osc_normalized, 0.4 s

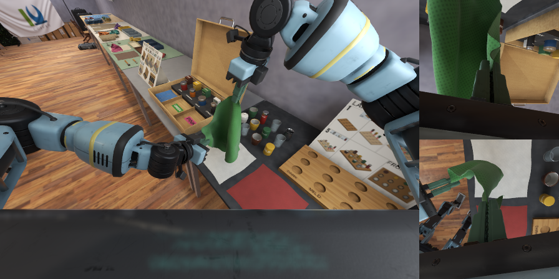R 477 -81 1197, 15 16 -98, 73 -68 0, 2. L 439 16 1032, 72 -49 -49, 59 81 5, 2. Base. Head 0 49. Camera 94 0 1437, 66 0 -75, 0 -100 0

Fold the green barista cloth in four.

[0.054, -0.106, -0.003, -0.014, -0.001, 0.343, 1.00, -0.075, 0.047, 0.133, 0.156, 0.191, -0.061, 0.98, 0.000, 0.000, 0.000, 0.000, 0.000]
